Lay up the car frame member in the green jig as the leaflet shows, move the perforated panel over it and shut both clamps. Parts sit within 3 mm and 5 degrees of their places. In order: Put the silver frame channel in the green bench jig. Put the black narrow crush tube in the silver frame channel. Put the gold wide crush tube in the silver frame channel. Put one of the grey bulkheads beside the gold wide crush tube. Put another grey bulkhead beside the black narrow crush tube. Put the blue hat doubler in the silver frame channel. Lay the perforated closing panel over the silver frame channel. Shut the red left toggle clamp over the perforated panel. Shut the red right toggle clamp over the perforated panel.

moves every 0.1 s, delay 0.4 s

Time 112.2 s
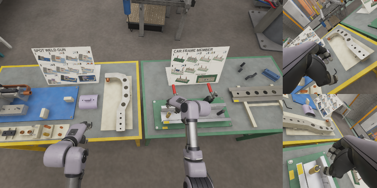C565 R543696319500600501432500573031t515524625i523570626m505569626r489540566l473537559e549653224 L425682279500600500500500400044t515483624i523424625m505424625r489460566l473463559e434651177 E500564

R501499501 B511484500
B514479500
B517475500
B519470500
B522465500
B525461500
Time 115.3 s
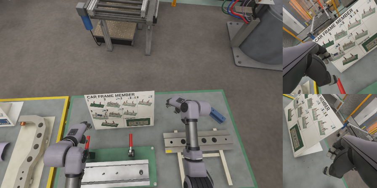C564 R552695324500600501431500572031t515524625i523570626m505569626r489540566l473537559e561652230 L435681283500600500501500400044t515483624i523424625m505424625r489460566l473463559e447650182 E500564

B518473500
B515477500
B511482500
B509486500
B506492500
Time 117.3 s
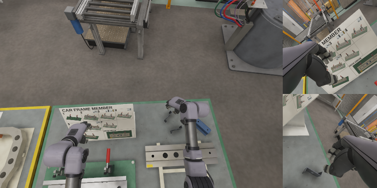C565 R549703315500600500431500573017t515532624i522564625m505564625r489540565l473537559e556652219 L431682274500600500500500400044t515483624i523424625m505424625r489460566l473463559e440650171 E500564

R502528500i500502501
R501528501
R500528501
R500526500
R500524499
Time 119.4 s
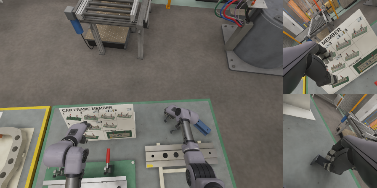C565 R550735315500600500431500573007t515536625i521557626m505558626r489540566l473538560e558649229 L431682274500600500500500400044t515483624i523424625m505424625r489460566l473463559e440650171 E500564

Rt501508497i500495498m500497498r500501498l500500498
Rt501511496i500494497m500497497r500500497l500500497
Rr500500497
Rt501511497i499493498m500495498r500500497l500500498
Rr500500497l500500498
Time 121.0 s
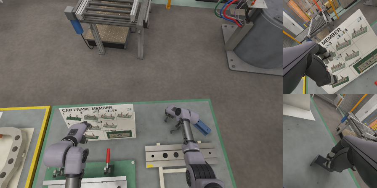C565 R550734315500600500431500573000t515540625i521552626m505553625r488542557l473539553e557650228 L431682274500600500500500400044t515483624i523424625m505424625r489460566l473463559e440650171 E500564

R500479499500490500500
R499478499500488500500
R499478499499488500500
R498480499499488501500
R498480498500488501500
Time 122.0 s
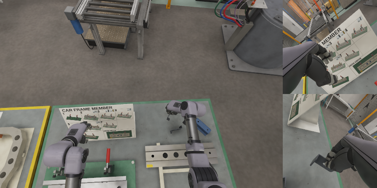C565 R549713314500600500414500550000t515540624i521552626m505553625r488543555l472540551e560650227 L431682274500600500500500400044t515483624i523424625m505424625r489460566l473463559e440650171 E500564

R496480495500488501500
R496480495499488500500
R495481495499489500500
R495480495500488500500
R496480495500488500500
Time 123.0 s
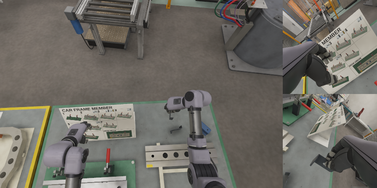C564 R542690317500600501400500510000t515540624i521552626m505553625r488543555l472540551e556647239 L428680282500600500500500400044t515483624i523424625m505424625r489460566l473463559e437648179 E500564

R498494498500496500500
R499496499
hold
R500500500499500500500
hold
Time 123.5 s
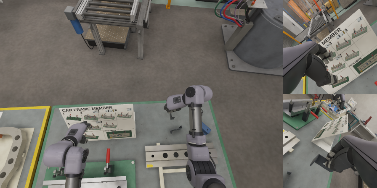C565 R544686307500600500400500495000t515540624i521552626m505553625r488543555l472540551e557648234 L431682274500600500500500400044t515483624i523424625m505424625r489460566l473463559e440650171 E500564

hold
hold
B498503500
B495507500
B491513500
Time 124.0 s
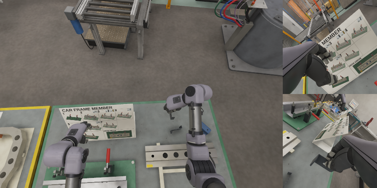C565 R543685307500600500400500494000t515540624i521552626m505553625r488543555l472540551e557648234 L431682274500600500500500400044t515483624i523424625m505424625r489460566l473463559e440650171 E500564

B487518500
B484524500
B480529500
B477534500
B474537500
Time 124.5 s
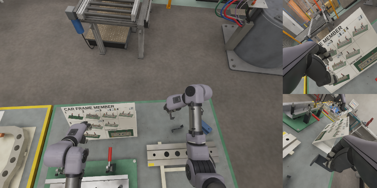C564 R540685312500600500400500497000t515540624i521552626m505553625r488543555l472540551e552648239 L427682281500600500498500400044t515483624i523424625m505424625r489460566l473463559e434650179 E500564

B471542500
B468546500
B466550500
B464552501
B461555501
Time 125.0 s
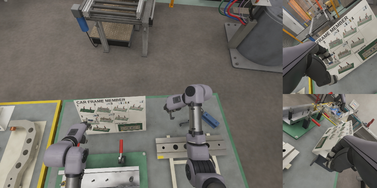C564 R538684310500600500400500494000t515540624i521552626m505553625r488543555l472540551e552647237 L426681277500600500500500400044t515483624i523424625m505424625r489460566l473463559e435650174 E500564

B459558500
Rt503511496i499492497m500496498 B459560500
B458561500
B458561500
B457562500
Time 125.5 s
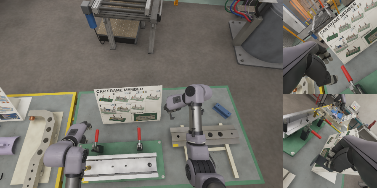C564 R534684310500600500400500494000t515540624i521552626m505553625r488543555l472540551e549646237 L422681275500600500501500400044t515483624i523424625m505424625r489460566l473463559e432649173 E500564

B457563500
B457562500
R501499501 B457562500
B458560501
B460557501
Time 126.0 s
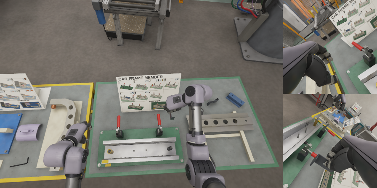C564 R539683309500600500400500495000t516540624i521552626m505553625r488543555l472540551e553646236 L427680276500600500500500400044t515483624i523424625m505424625r489460566l473463559e436649174 E500564

B462555500
B464553500
Rt501511496 B466550500
B468545500
B470543500
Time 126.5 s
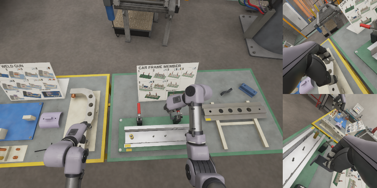C564 R539685308500600500400500495000t516540624i521552626m505553625r488543555l472540551e552648235 L427682275500600500500500400044t515483624i523424625m505424625r489460566l473463559e435651173 E500564

B473538500
B477534500
B481528500
B484524500
B487519500
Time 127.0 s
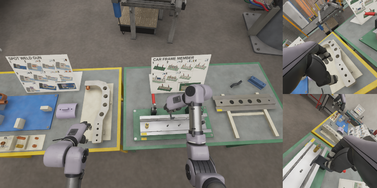C564 R537684308500600500400500495000t515540624i521552626m505553625r488543555l472540551e551646235 L425680275500600500499500400044t515483624i523424625m505424625r489460566l473463559e433649173 E500564

B491513500
B494508500
hold
hold
hold
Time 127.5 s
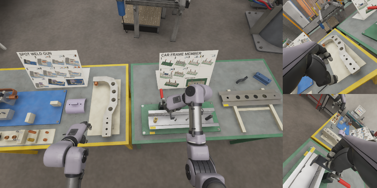C563 R542679314500600500400500495000t515540624i521552626m505553625r488543555l472540551e556642241 L430676280500600500500500400044t515483624i523424625m505424625r489460566l473463559e439644178 E500564

R500503500
R500507500
R500510500
R501513500
R501518499
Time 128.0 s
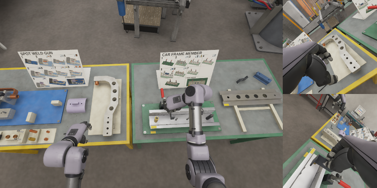C565 R544685312500600500400500495000t515540624i521552626m505553625r488543555l472540551e557647239 L431681279500600500500500400044t515483624i523424625m505424625r489460566l473463559e440650176 E500564

R502522500
R502523500
R502522500
R502521500
R502519501
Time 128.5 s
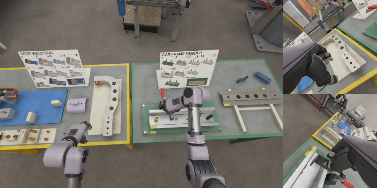C565 R544693312500600499400500495000t515540624i521552626m505553625r488543555l472540551e558647238 L431681279500600500500500400044t515483624i523424625m505424625r489460566l473463559e440650176 E500564

R501516501
R501513500
R501510500
R501507500
R500503501
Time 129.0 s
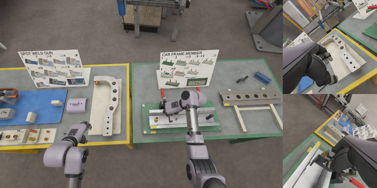C565 R545704312500600499400500495000t515540624i521552626m505553625r488543555l472540551e558647239 L431681279500600500500500400044t515483624i523424625m505424625r489460566l473463559e440650177 E500564

R500501500
hold
hold
R500500500
R500501500500500501500
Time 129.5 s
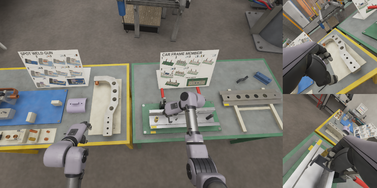C565 R545707312500600500400500495000t515540624i521552626m505553625r488543555l472540551e558647239 L431681279500600500500500400044t515483624i523424625m505424625r489460566l473463559e440650177 E500564

R499502500500500503500
R500503500500501503500
R500503500500501502500
R499503500500500502500
R499504500500500502500
R500504500
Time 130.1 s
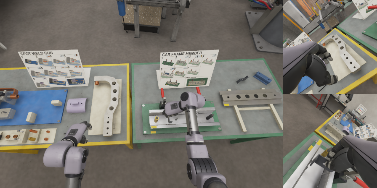C565 R545708312498600500400498495000t515540624i521552626m505553625r488543555l472540551e559647239 L431681279500600500500500400044t515483624i523424625m505424625r489460566l473463559e440650177 E500564

R500505500
R500505500
R500505500
R500505500
R500505500
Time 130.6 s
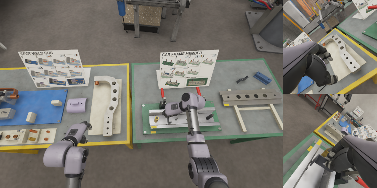C565 R545710312495600500400495496000t515540624i521552626m505553625r488543555l472540551e560647240 L431681279500600500500500400044t515483624i523424625m505424625r489460566l473463559e440650176 E500564

R500505499
R500505499
R500506500
R500506501
R500505500
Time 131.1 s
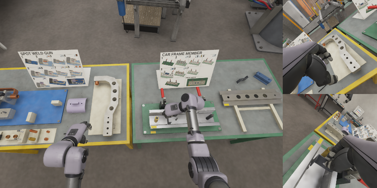C565 R545713312495600500400495496000t515540624i521552626m505553625r488543555l472540551e560646240 L431681279500600500500500400044t515483624i523424625m505424625r489460566l473463559e440650177 E500564

R500505500
R500505500
R500505501
R500505501
R500505500
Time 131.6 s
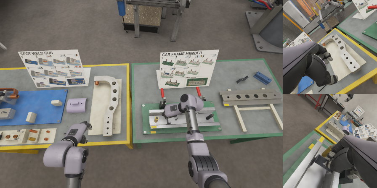C565 R545716312495600500400495496000t515540624i521552626m505553625r488543555l472540551e560646241 L431681279500600500500500400044t515483624i523424625m505424625r489460566l473463559e440650177 E500564

R500505500
R500506500
R500505500
R500505500
R500505500
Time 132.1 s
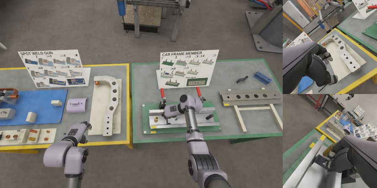C565 R545719312495600500400495496000t515540624i521552626m505553625r488543555l472540551e560645243 L431681279500600500500500400044t515483624i523424625m505424625r489460566l473463559e440650177 E500564

R500505500
R500505500
R500504500
R500503500
R500502500
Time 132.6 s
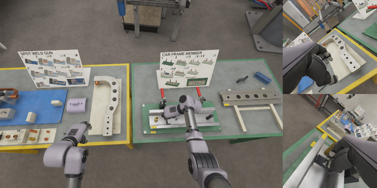C565 R545722312495600499400495496000t515540624i521552626m505553625r488543555l472540551e560645244 L431681279500600500500500400044t515483624i523424625m505424625r489460566l473463559e440650177 E500564

R500502501
R500502501
R500502500
R500502500
hold
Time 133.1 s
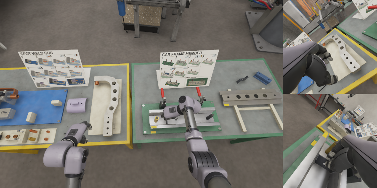C565 R545724312495600500400495496000t515540624i521552626m505553625r488543555l472540551e560644245 L431681279500600500500500400044t515483624i523424625m505424625r489460566l473463559e440650177 E500564

R500500500
hold
hold
hold
hold
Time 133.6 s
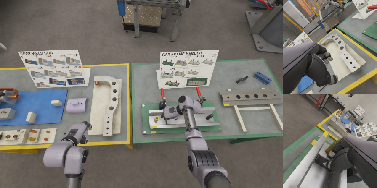C565 R545725312495600500400495496000t515540624i521552626m505553625r488543555l472540551e560644246 L431681279500600500500500400044t515483624i523424625m505424625r489460566l473463559e440650176 E500564

hold
Rt501509497i499493497m500497499
R500500499t501504499i500497499m500499500
Rt500499500i500501500m500501500
hold
Rt500499500i500501500
Ri500501500m500501500
Rt500498500i500502500m500503500
Rt500494500i501507500m500506500r500499502l500499502
Rt500494500i501508500m500507500r500498506l500499504
Rt500496500r500498508l500499504
Rt500499500r500498506l500499505
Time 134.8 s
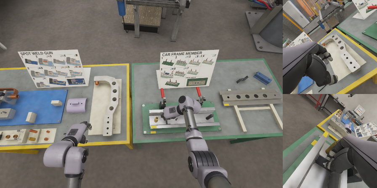C565 R545725312495600500400495496002t515538625i521554626m505554625r488543555l472540551e560644245 L431681279500600500500500400044t515483624i523424625m505424625r489460566l473463559e440650176 E500564

Rr500499505l500499504
Rl500499503
Ri500499500l500500502
Rl500500501
hold
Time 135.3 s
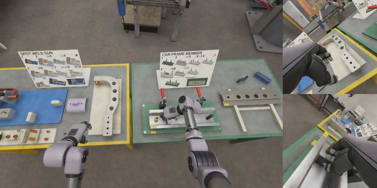C565 R545725312495600500400495496015t515532625i522562626m505562625r489540563l473538557e560644245 L431681279500600500500500400044t515483624i523424625m505424625r489460566l473463559e440650176 E500564

hold
R500497500
R500494500
R500490500
R500486500
R500482500
R500479500499501500500
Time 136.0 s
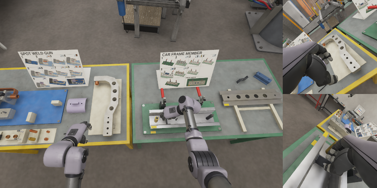C565 R545724312495600500400495496014t515532625i522561626m505562625r489540566l473538559e560644244 L431681279500600500500500400044t515483624i523424625m505424625r489460566l473463559e440650176 E500564

R500477500499505500500
R500477501500510500500
R501479500500514499500
R502478500499516499500
R504478500499517499500
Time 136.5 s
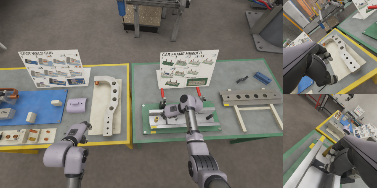C565 R545715312495600499400495497014t515532625i522561626m505562625r489540566l473538559e560647240 L431681279500600500500500400044t515483624i523424625m505424625r489460566l473463559e440650176 E500564

R508480499500518499500
R513483499500518499500
R516484500499518499500
R517487500499516499500
R516490500500515499500
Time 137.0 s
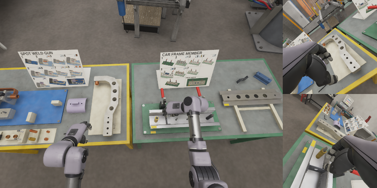C565 R546703312497600500403497524014t515532625i522561626m505562625r489540566l473538559e561651229 L431681279501600500500500400044t515483624i523424625m505424625r489460566l473463559e440650177 E500564

R515493499500513499500
R512493500500511499500
R509494500500508499500
R506496500500505499500
R503498500500503500500
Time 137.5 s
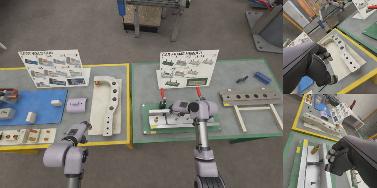C565 R554696312499600500414499552014t515532625i522561626m505562625r489540566l473538559e567652222 L431681279501600500500500400044t515483624i523424625m505424625r489460566l473463559e440650176 E500564

hold
hold
hold
B502497500
B504492500
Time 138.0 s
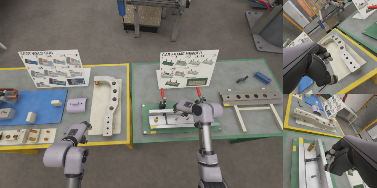C565 R558694312500600500421500561014t515532625i522561626m505562625r489540566l473538559e568652220 L431681279500600500500500400044t515483624i523424625m505424625r489460566l473463559e440650177 E500564

B508486500
B511481500
R501500500 B515475500
B518469500
B521464500
B523459500
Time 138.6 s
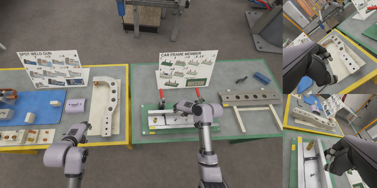C564 R558693315500600500420500560014t515532625i522561626m505562625r489540566l473538559e570651225 L432680281500600500501500400044t515483624i523424625m505424625r489460566l473463559e442649180 E500564

B525455500
B528451500
B530447500
B532444500
B534440501
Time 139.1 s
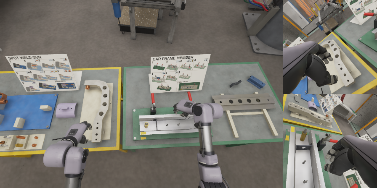C564 R561693320500600500421500561014t515532625i522561626m505562625r489540566l473538559e574652230 L435681287500600500500500400044t515483624i523424625m505424625r489460566l473463559e446649186 E500564

B535438501
B536437500
B537436500
B537435500
B537434500
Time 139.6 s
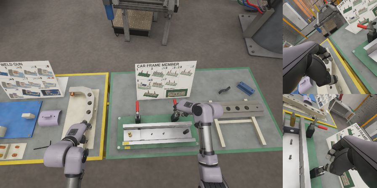C564 R565695316500600500421500561014t515532625i522561626m505562625r489540566l473538559e578653226 L438682284500600500500500400044t515483624i523424625m505424625r489460566l473463559e450651183 E500564

B538433500
B538434500
B537436500
B535439500
B534441500
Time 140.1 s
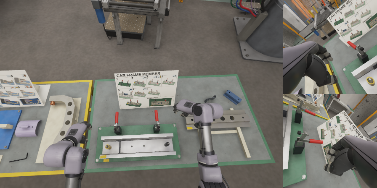C564 R563693317500600500420500561014t515532625i522561626m505562625r489540566l473538559e578651227 L437680284500600500500500400044t515483624i523424625m505424625r489460566l473463559e449648184 E500564

B532443500
B531445501
B529449501
B526454500
B524458500
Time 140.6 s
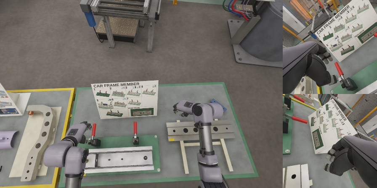C565 R564695311499600500421500561014t515532625i522561626m505562625r489540566l473538559e578653221 L437682278500600500500500400044t515483624i523424625m505424625r489460566l473463559e449651178 E500564

B521462500
B519467500
B516472500
B512479500
B509484500
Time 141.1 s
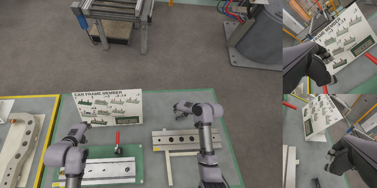C564 R560693314500600500420500560014t515532625i522561626m505562625r489540566l473538559e573651224 L434680281500600500501500400044t515483624i523424625m505424625r489460566l473463559e445649179 E500564

B506490500
hold
hold
hold
hold
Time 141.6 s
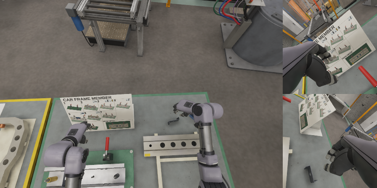C563 R559692317500600500421500561014t515532625i522561626m505562625r489540566l473538559e569650226 L433679285500600500499500400044t515483624i523424625m505424625r489460566l473463559e441648183 E500564

hold
R500503500500502500500t500498500i500502500m500502500
R500507500500505500500
R500512500500508500500
R500516500500511500500
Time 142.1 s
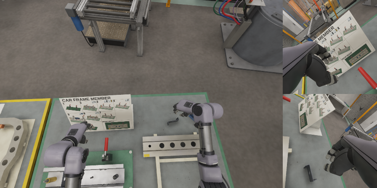C563 R555687314500600500420500561014t515532625i522561626m505562625r489540566l473538559e566645223 L429674282500600500500500400044t515483624i523424625m505424625r489460566l473463559e437643179 E500564

R500521500500514500500
R500523499500516499500
R500525499500517499500
R500525500501517500500
R500525501501517500500
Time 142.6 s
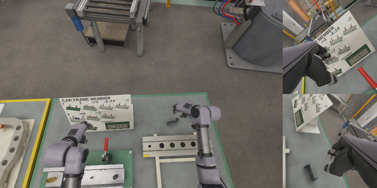C563 R555692314499600500429500571018t515530625i522563626m505564625r489540566l473538559e562646220 L429674282500600500500500400044t515483624i523424625m505424625r489460566l473463559e437643179 E500564

R500525500501518499500
R500525500500518499500
R500526499500518499500
R500526500500516499500
R499525500501513499500
